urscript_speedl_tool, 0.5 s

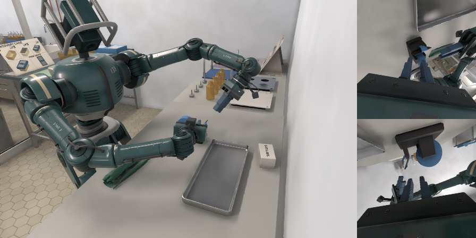R 44 439 774, 24 19 95, -97 -5 25, 18. L 144 426 862, -63 76 -16, -53 -57 -63, 22. Base. Camera 1440, -2 48 88, 100 5 0

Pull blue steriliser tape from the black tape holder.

speedl(in_tool([0.000, 0.000, 0.000, 0.00, 0.00, 0.00]), a=5) # right
rq_move(214) # right
speedl(in_tool([0.001, -0.026, 0.012, -0.26, -0.01, -0.62]), a=5) # left
rq_move(207) # left
set_base([0.000, 0.000, 0.000])
